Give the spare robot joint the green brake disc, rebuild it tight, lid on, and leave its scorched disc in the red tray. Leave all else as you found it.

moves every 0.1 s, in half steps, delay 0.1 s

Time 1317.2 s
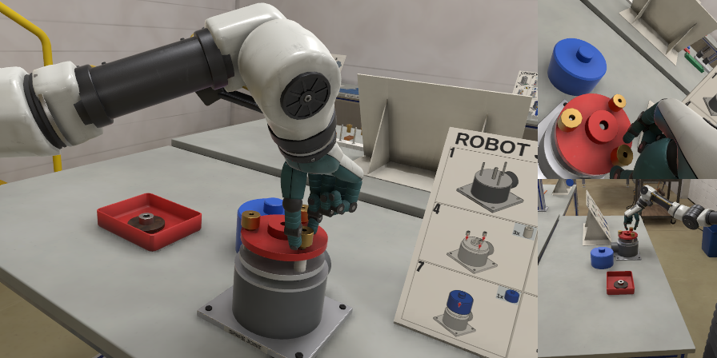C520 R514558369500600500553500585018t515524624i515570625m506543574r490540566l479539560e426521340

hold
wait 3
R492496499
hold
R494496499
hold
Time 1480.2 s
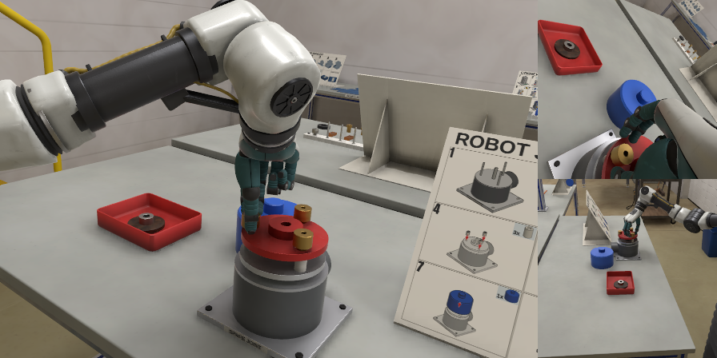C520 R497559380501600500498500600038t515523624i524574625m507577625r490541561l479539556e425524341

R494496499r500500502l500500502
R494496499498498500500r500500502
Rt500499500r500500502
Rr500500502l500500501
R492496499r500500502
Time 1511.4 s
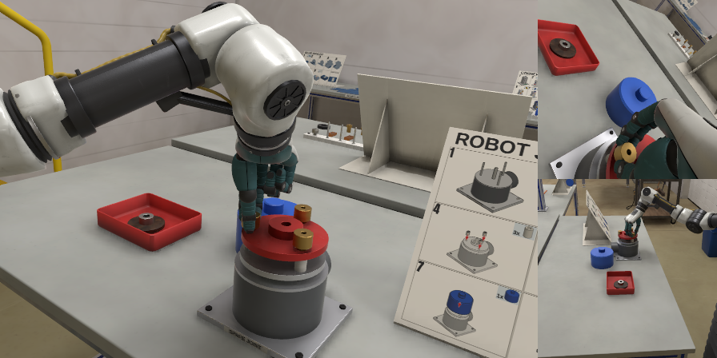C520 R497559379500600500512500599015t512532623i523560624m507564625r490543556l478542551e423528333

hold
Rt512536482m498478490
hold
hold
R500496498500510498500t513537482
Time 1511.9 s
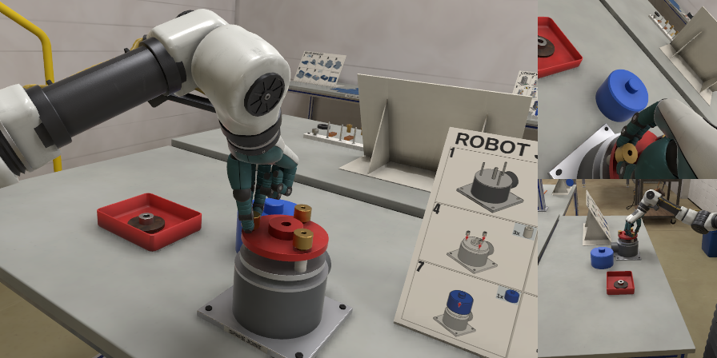C520 R496559380500600500526500596014t510532623i523559624m509564625r490543556l478542551e421529327

R500496498500524498500
R500496498500532500500
R500494498500536500500t514537481i498487495m495478489
R500494498500536500500
R500494498500536500500t515538481m494477488
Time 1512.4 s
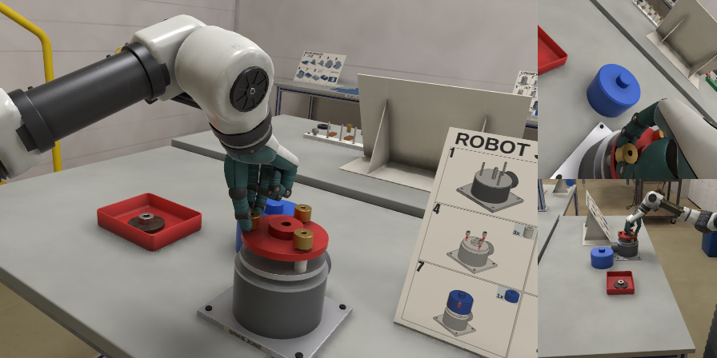C520 R496559380500600501543499590014t510532623i523558624m511564625r490543556l478542551e419530321

R500494498500536500500
R500494498500536498500t518538480i498490495m494475487
R502494496500528498500
R500494498500516500500t521538480i498491496m498476488
hold
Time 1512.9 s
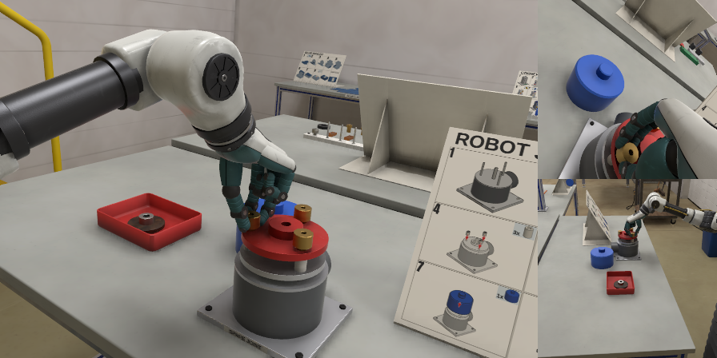C520 R496559380500600501565499576012t507534623i524557623m505564625r490543556l478542551e417530316

Rt522536481i496489496m501477489
R500494500t519535481i497488495
R496498504500500500500t499530484i496481492m503485492
Rt490515492i497483493m503487493
Rt490505499i497484494m502488494
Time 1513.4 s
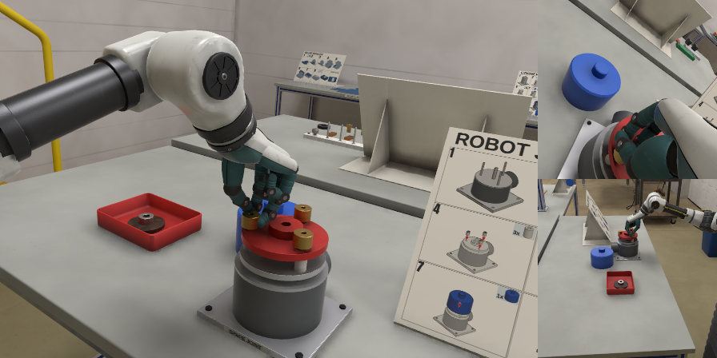C520 R498559380500600501567499574000t530562610i523557623m503554622r490543556l478542551e417530316

R490494497
Ri498483493m500488494
Rt492506497i498482493m499487493
Rt492507497
hold
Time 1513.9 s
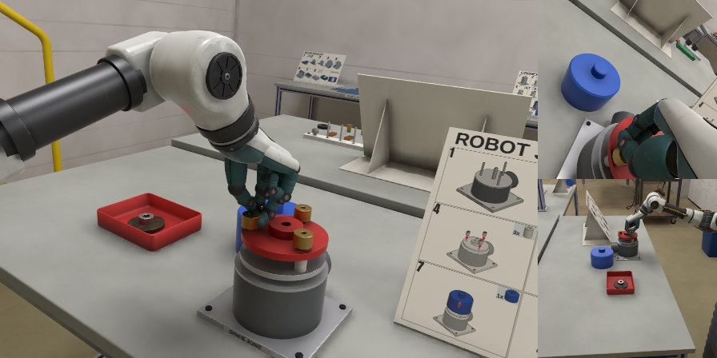C520 R498559380500600501567499574000t528562612i521557624m505553623r490543556l478542551e417530316

Rt494503499i498482493m498488493l500500501
Rt491489506i500492497m498497497r500500503l500499501
Rt488471511i502504500m499508501r500497505l501498504
Rt487463512i502509500m500515502r500497509l501497507
Rt485457513i502508500m500517502l500498507
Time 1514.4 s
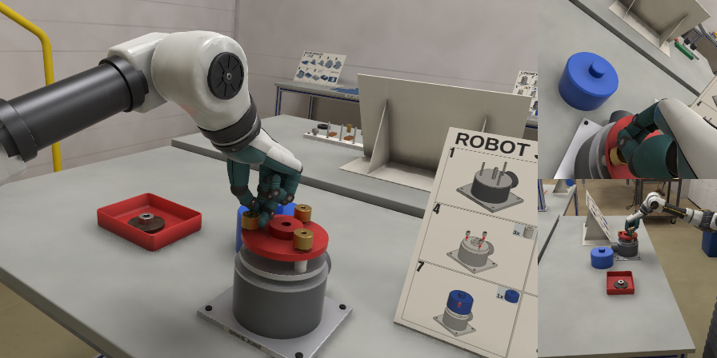C520 R498559380500600501568499573000t529562612i522560625m507553623r490542558l479541552e417529316

Rt482450514m500517502r500500505l500499505
Rt479442514m500518503
Rt476436513m501519503
Rt480442509m501505501
Rm501496500
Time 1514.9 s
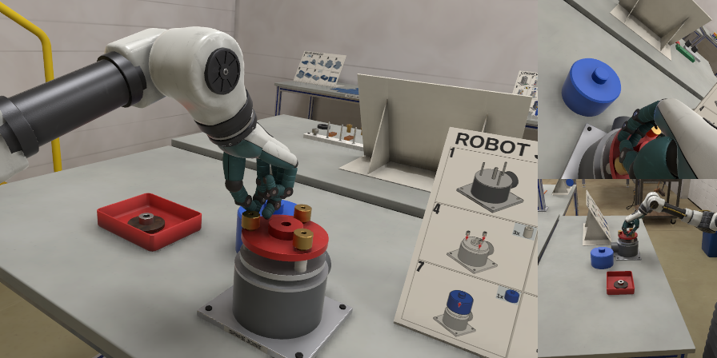C520 R497558383500600502567499574004t518551616i524568625m506573626r490540566l479539559e417530317

R495504470m500493499
R495498470496502500500t488448505
R495492470t487447506m500497500
R495482470
R493470469t486446505
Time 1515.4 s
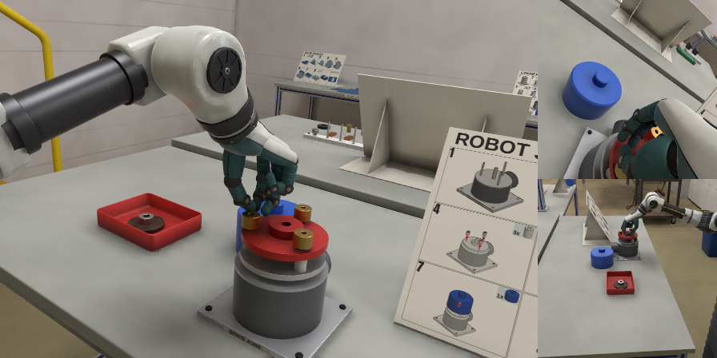C520 R497558384500600503567498575005t517548617i524568625m506568625r490540566l479539559e417530317

R491458469t483446504
R489454469t484447503
R493482491t500494500
Rt509522502
Rt510527502
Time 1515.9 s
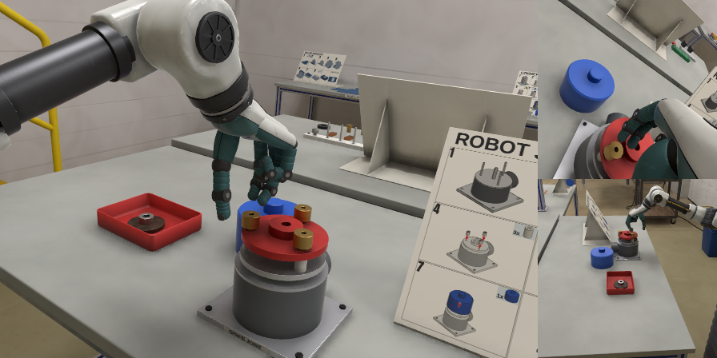C520 R496551377500600501568499574055t504497623i524568625m506567625r490540566l479539559e418527315

Rt507519500
Rt504509499
hold
Rt501502500
R498494498
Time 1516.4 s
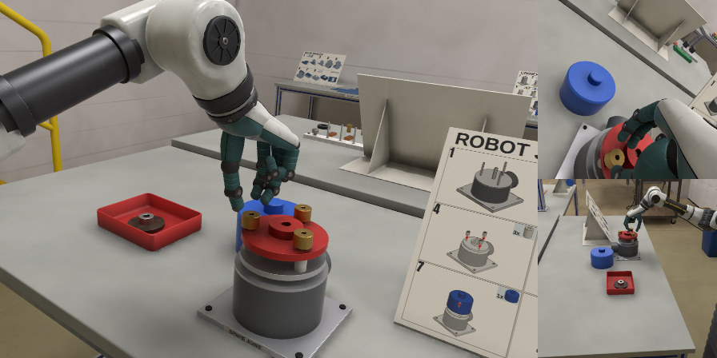C520 R497552380500600501567500574027t515525624i524568625m506567625r490540566l479539559e418528317

hold
hold
hold
hold
R500488518500504500500t500489500i500510500m500511500
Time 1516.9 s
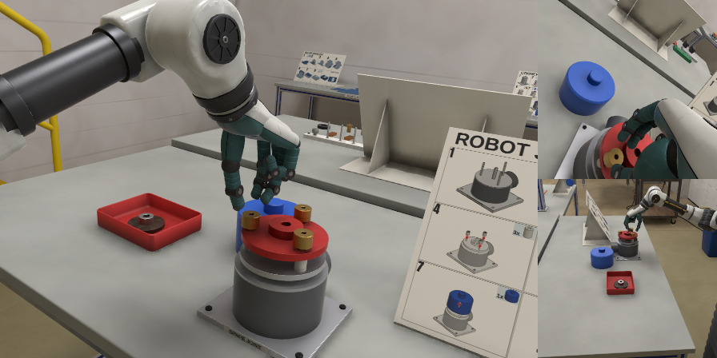C520 R497551380500600501567500574026t515526625i524568625m506567625r490540566l479539559e418528317

R502482540498506500500t500488500i500512500m500513500
R509484563498508500500t500489500
R512492573498508498500m500504500
R512500579500508498500
R510504579500510498500
